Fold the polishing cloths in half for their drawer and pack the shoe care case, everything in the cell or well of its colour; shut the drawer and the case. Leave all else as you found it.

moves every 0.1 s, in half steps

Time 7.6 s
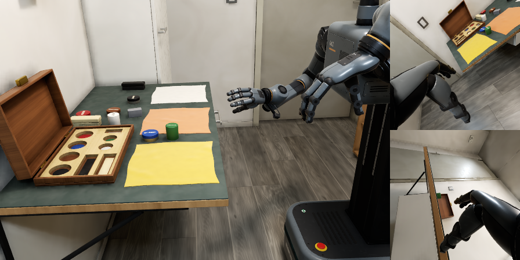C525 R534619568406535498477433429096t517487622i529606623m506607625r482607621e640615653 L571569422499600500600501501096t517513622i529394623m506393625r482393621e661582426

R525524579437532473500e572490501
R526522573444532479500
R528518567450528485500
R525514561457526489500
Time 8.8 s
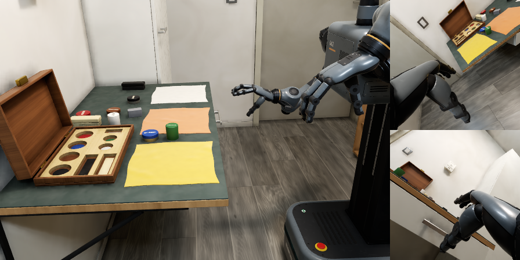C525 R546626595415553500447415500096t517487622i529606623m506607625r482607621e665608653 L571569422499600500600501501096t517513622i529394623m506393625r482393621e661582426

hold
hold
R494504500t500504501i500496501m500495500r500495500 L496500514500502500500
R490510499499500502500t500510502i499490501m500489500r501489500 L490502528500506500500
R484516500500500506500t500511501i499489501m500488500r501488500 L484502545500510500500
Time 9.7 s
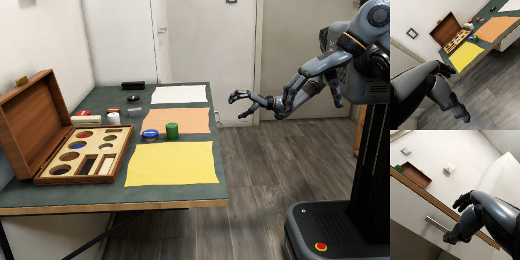C525 R539632595412547501453412500064t517506624i527586625m506587625r484586621e658613652 L565570441499600500599501487096t517513622i529394623m506393625r482393621e657580424

R467526500t500511500i499488500m500488500r501488500 L471504585500518500500e478470488
R465524499499500504500t500510500i499489500m500488500r501489500 L471504585502518501500
R465522499t500509500i500495500m500495500r500495500 L472506584502518501500
R467520500t500498500i500499500r500496500 L473506578502518501500
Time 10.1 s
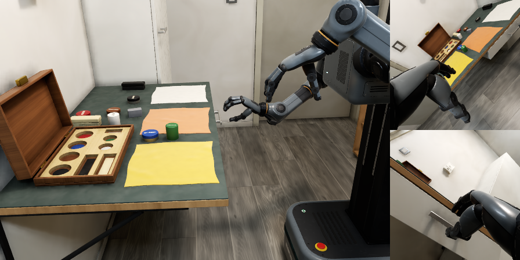C525 R531637594410544500456410500039t517518624i526573625m506573625r485573621e650617650 L559571460499600499596500473096t517513622i529394623m506393625r482393621e651572421

R469516500500498500500t500505499i500495499m500498499 L475506572502516501500
R471512501t500501500i500498500m500498500 L479506563501514502500
R475510502t500505500i500497500m500499500 L484504554501512502500
R479510501t501513498i499493499m500496500 L486500544502510501500
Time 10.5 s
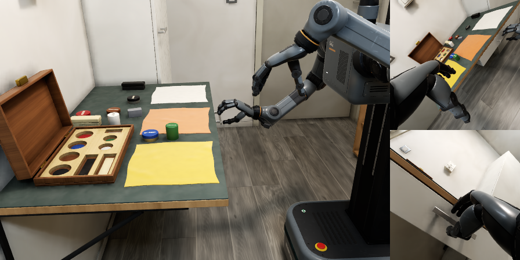C525 R524641594410544500456410500035t517520624i526571625m506572624r485572621e644619649 L554572474499600500593501463096t517513622i529394623m506393625r482393621e645564420

R485510500t500502500i500499500m500499500 L487500532500508500500
R490506499i500502500 L490502522
R494504498 L496502515502502501500
hold
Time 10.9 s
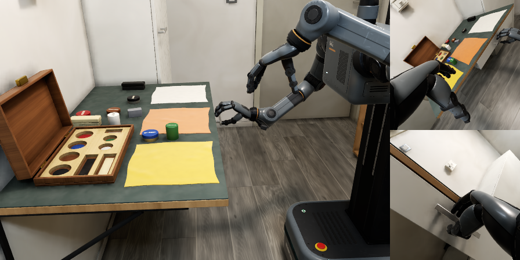C525 R522642594410544500456410500031t517523624i526570624m506571624r485572621e642619648 L552573479499600500591501459096t517513622i529394623m506393625r482393621e642559420

Ri500501500
hold
hold
Rt500505500i500496500m500495500r500495500
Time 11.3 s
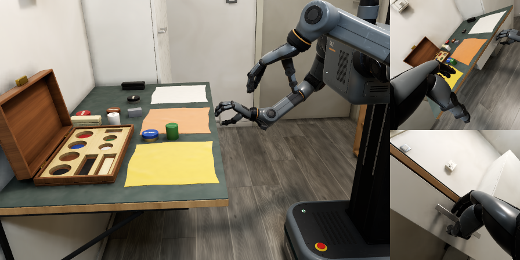C525 R522642594410544500456410500032t517523624i526571625m506571624r485572621e642619648 L552573479499600500591501459096t517513622i529394623m506393625r482393621e642559420

hold
Ri500496500r500495500
Rt500504500i500496500m500495500r500495500
Rt500504500i500496500m500495500r500495500
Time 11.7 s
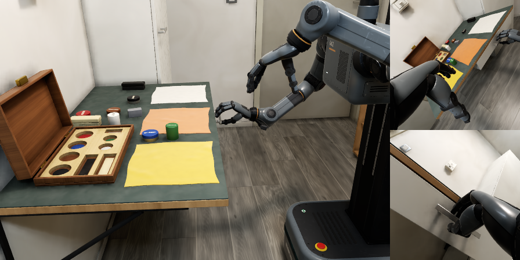C525 R522642594410544500456410500021t517528624i525566625m506565624r486565621e642619648 L552573479499600500591501459096t517513622i529394623m506393625r482393621e642559420

Rt500504500i500496500m500495500r500494500
Rt500504500i500495500m500495500r500494500
Rt500504500i500495500m500495500r500494500
Rt500504500i500495500m500495500r500500499
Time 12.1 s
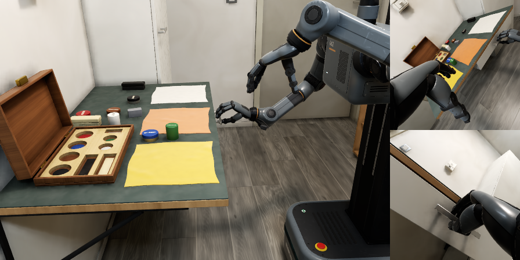C525 R522642594410544500456410500010t517533624i525560625m506559625r486560622e642619648 L552573479499600500591501459096t517513622i529394623m506393625r482393621e642559420

Rt500504500i500495500m500495500
Rt500499500i500495500m500500499
Rt500506498i500497499m500499499r500499500
Rt501516495i499492497m500496498r500498499
Rt503525490i499487494m500492497r500497499
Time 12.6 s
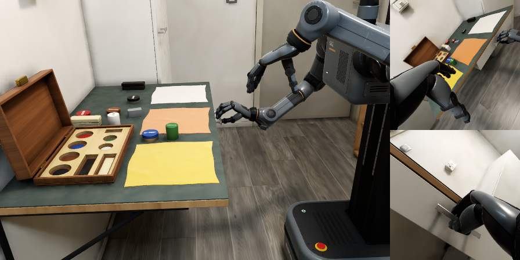C525 R521642594410544500456410500006t517535623i524558625m506557624r486561621e642619648 L552573479499600500591501459096t517513622i529394623m506393625r482393621e642559420

Rt503525489i499486493r500496499
Rt503524490i499485494m500492497
Rm500494497
Rr500497499
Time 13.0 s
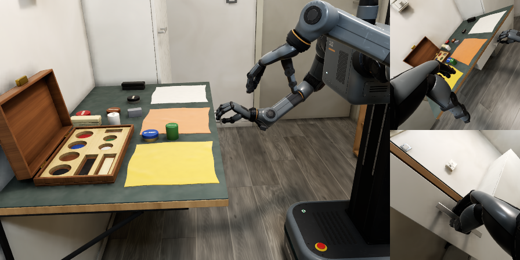C525 R521643594411545500455411500000t517539622i524556624m506553623r486558620e642620648 L552573479499600500591501459096t517513622i529394623m506393625r482393621e642559420

Rm500496498r500497499
R508494500
R513496499
R521498499
R529498499
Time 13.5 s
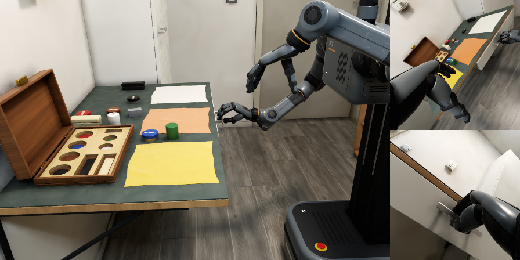C525 R523643594411545500455411500000t517541622i524556624m506553623r486558620e643619648 L552573479499600500591501459096t517513622i529394623m506393625r482393621e642559420

R537498500i499485494r500497499
R546496500
R552496499
R554496500
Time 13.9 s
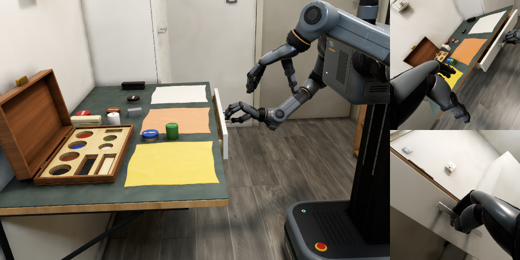C525 R532644594411545500455411500000t517541622i524555624m506552623r486557620e648617650 L552573479499600500591501459096t517513622i529394623m506393625r482393621e642559420

R558496499
R560496499
R560494499
R558494499
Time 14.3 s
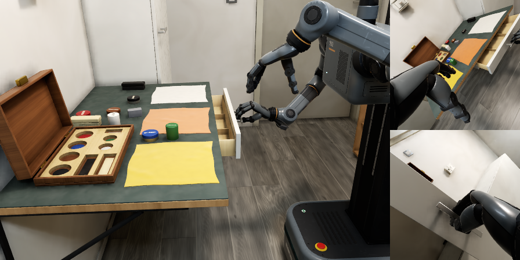C525 R544643594411545500455411500000t517541622i524555624m506552623r487557620e656613653 L552573479499600501591501459096t517513622i529394623m506393625r482393621e642559420

R556494500
R558494501
R562496502e538476506
R562496500
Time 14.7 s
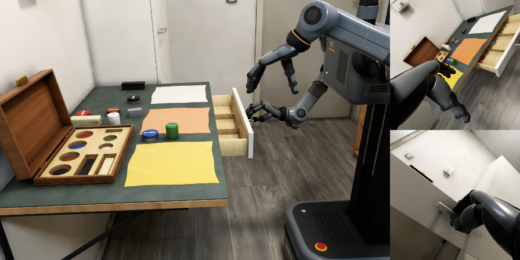C525 R556644594411545500455411500000t517541622i524555624m506552623r487557620e663608655 L552573479499600501591501459096t517513622i529394623m506393625r482393621e642559420

R560496501
R560496501
R560496501
R560496501
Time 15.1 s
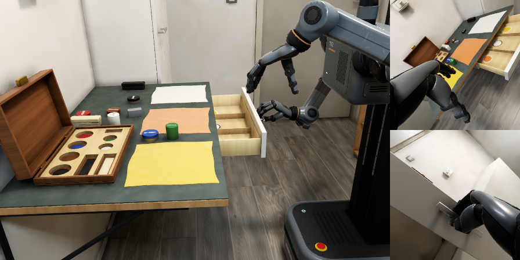C525 R567644595411545500455411500000t517541622i524555624m506551623r487557620e669602656 L552573479499600501591501459096t517513622i529394623m506393625r482393621e642559420

R558496501
R553496502
R545496502
R539496502
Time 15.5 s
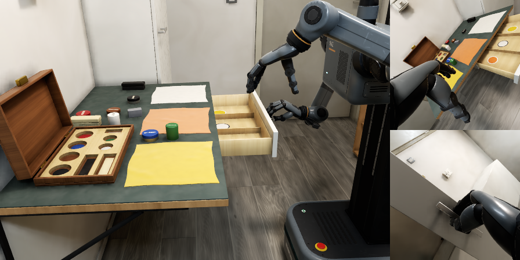C525 R578644595411545500455411500000t517541622i524555624m506551623r487557620e673598658 L552573479499600501591501459096t517513622i529394623m506393625r482393621e642559420

R531496502t504520491i499485494m500498500r500497499
R520496501
R512496501
hold
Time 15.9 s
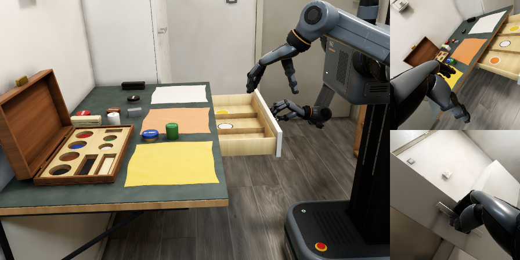C525 R581643595410545500455410500000t517541622i524555624m506551623r487556620e674596658 L552573479499600500591501459096t517513622i529394623m506393625r482393621e642559420

hold
R514496502
R525496500
R535498501
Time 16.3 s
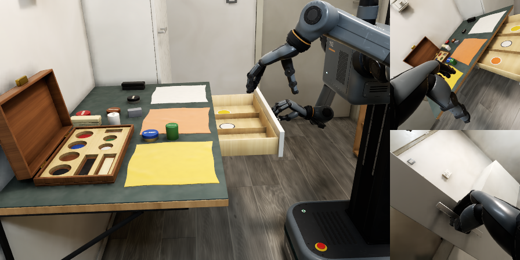C525 R584643595410545500455410500000t517541622i524555624m506551623r487556620e675595658 L552573479499600500591501459096t517513622i529394623m506393625r482393621e642559420

R539498502
R539500502
R534500503
R526500503
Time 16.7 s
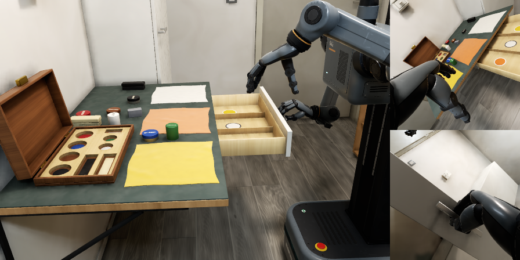C525 R591644595410544500456410500000t518541622i524555624m506551623r487556620e677592659 L552573479499600501591501459096t517513622i529394623m506393625r482393621e642559420

R518500503e512494495
Le504490501
hold
hold
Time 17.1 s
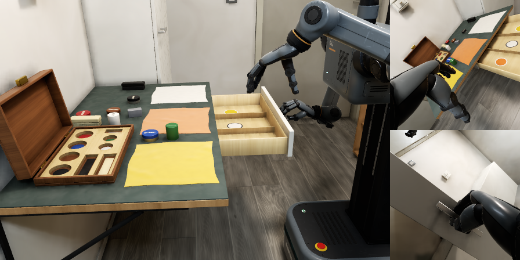C525 R592644595410544499456410500000t518541622i524555624m506551623r487556620e678591658 L552573479499600501591501459096t517513622i529394623m506393625r482393621e642558420

hold
R516498502
R529498501
R533498500
